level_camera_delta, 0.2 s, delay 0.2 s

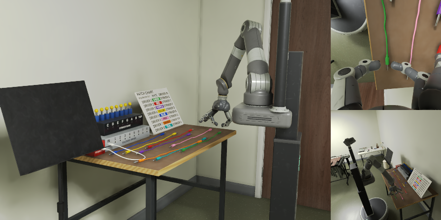R 358 485 2414, -6 100 4, -83 -7 56, 25, tips 0 -25 158, 30 124 157, 0 23 160, -30 123 159. Base. Camera 545, 0 16 99, 100 -1 0

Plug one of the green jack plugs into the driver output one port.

R500506505500498500501t500500500i500500501m500500500r500502498 B500500500
